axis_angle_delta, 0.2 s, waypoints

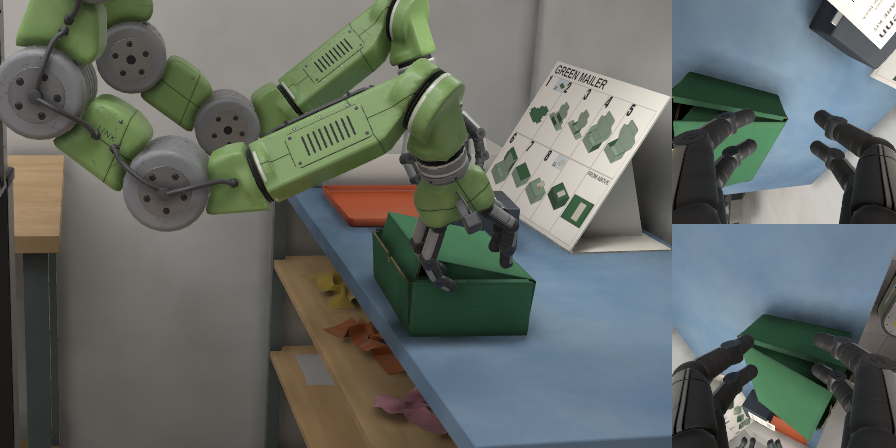R 539 -154 109, 38 32 -87, -91 -3 -40, 60, tips 18 -38 147, 18 38 146, -18 38 147, -18 -38 146. L 584 152 151, 34 -21 -92, 88 41 24, 59, tips 19 38 147, 18 -38 146, -18 -38 147, -18 38 146. Base. Camera 162 -1470 531, 15 95 -27, 99 -14 5

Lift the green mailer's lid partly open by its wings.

right position: 0.0 0.0 0.0; gripper: 6.0; thumb: 0.0 0.0 -0.1; index: 0.0 0.0 0.0; middle: 0.0 -0.1 0.0; ring: 0.0 0.0 0.0
left position: -1.9 0.4 -0.6; rotation: 0.14 -0.35 -0.93 9.2; gripper: 6.0; thumb: 0.0 0.0 0.0; index: 0.0 0.0 0.0; middle: 0.0 0.0 0.0; ring: 0.0 0.0 0.0
base: 0.0 0.0 0.0
